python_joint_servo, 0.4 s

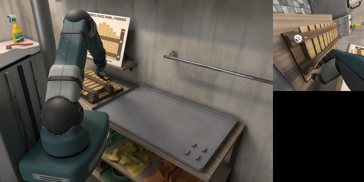R joints -99 46 84 15 -65, -23 670 105, 50 33 -80, -81 49 -30, 9, tips 15 30 124, 15 64 125, 6 44 74. Torso joints 618. Base. Camera 369 -480 650, -16 87 -46, 98 19 0
arm.servo_j([-1.731, 0.794, 1.473, 0.265, -1.141])
arm.gripper.move(0.009)
arm.move_thumb(0.015, 0.030, 0.124)
arm.move_index(0.015, 0.064, 0.125)
arm.move_middle(0.006, 0.044, 0.074)
torso.move(0.618)
base.move(0.000, 0.000, 0.000)

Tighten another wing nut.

arm.servo_j([-1.730, 0.827, 1.473, 0.233, -1.121])
arm.move_index(0.015, 0.065, 0.125)
arm.move_middle(0.006, 0.043, 0.074)
